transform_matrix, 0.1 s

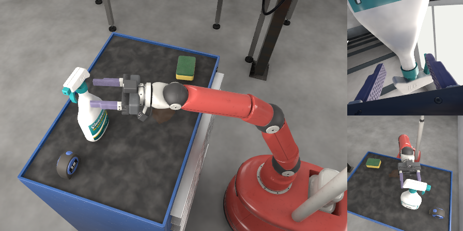R 721 242 1145, 93 35 12, -35 94 -1, 66. Camera 362 660 1787, 17 -53 -83, -95 -31 0
matrix: 0.110 -0.348 0.931 0.721 0.035 0.938 0.346 0.242 -0.993 -0.005 0.115 1.145; gripper: 0.066

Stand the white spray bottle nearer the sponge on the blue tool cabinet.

matrix: 0.112 -0.348 0.931 0.749 0.036 0.938 0.346 0.253 -0.993 -0.005 0.118 1.145
